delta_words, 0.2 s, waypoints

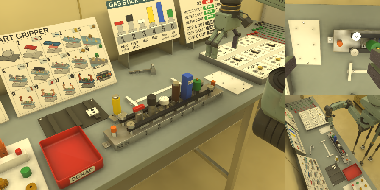R 285 350 804, 0 100 0, -81 0 -58, 120. Base. Camera 526, -2 55 84, 100 4 0

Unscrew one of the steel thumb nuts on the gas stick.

R left 5 down 5 cw 9 close 40 B501501500
